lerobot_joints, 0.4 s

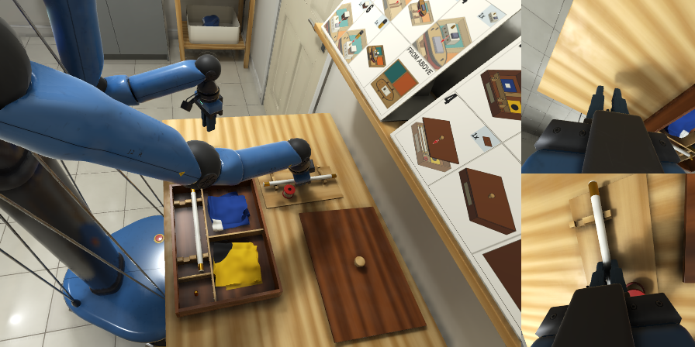R joints -25 33 42 4 -52 21, 629 54 831, 33 22 -92, 7 -98 -20, 13. L joints 10 -16 120 0 -104 19, 328 260 896, 0 0 -100, 48 -88 0, 18. Torso joints 776. Base. Camera 295 -492 1619, 20 58 -79, 98 -16 13
{"right_j1.pos": -24.9, "right_j2.pos": 32.7, "right_j3.pos": 42.3, "right_j4.pos": 4.3, "right_j5.pos": -52.1, "right_j6.pos": 20.7, "right_grip.pos": 14, "left_j1.pos": 10.1, "left_j2.pos": -16.1, "left_j3.pos": 119.7, "left_j4.pos": -0.1, "left_j5.pos": -103.7, "left_j6.pos": 18.6, "left_grip.pos": 19, "t1.pos": 775.5, "forward.pos": 0.0, "left.pos": 0.0, "turn_left.pos": 0.0}

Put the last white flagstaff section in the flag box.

{"right_j1.pos": -24.6, "right_j2.pos": 23.8, "right_j3.pos": 65.0, "right_j4.pos": 5.3, "right_j5.pos": -66.3, "right_j6.pos": 16.5, "right_grip.pos": 0, "left_j1.pos": 10.1, "left_j2.pos": -16.1, "left_j3.pos": 119.7, "left_j4.pos": -0.1, "left_j5.pos": -103.7, "left_j6.pos": 18.6, "left_grip.pos": 19, "t1.pos": 775.6, "forward.pos": -0.1, "left.pos": 0.1, "turn_left.pos": 0.0}
